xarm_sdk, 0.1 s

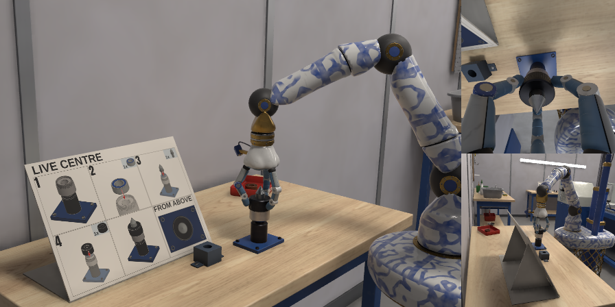R 453 249 978, 0 0 -100, -61 -79 0, 52, tips 0 -35 147, 27 17 146, -31 16 147. Base. Camera -417 1337 1445, 65 -72 -24, -74 -67 2
arm.set_servo_cartesian([453.2, 249.0, 978.5, -179.8, 0.0, -37.6])
arm.set_gripper_position(309)
arm.move_thumb(0.0, -34.6, 146.8)
arm.move_index(27.2, 16.7, 146.1)
arm.move_middle(-31.1, 16.0, 146.6)
base.move(0.0, 0.0, 0.0)

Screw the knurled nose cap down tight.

arm.set_servo_cartesian([453.2, 248.1, 978.2, -179.8, 0.0, -33.6])
arm.set_gripper_position(317)
arm.move_thumb(0.0, -35.3, 146.7)
arm.move_index(28.0, 16.5, 145.9)
arm.move_middle(-32.1, 17.0, 146.6)
base.move(0.1, 0.1, 0.0)
